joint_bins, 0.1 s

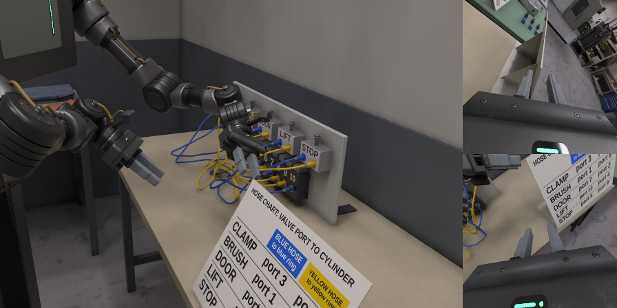R joints 63 24 -113 125 13 -92 93, 465 -67 259, 76 12 -64, 16 -99 0, 30. L joints 40 9 -25 64 -54 -9 54, 669 3 270, 40 -84 -37, -68 -54 50, 30. Torso joints 945. Base. Camera 849 -918 687, -22 90 -37, 97 25 3

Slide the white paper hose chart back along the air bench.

128 128 128 128 128 128 128 70 130 125 126 122 131 129 125 83 128 128 128 128
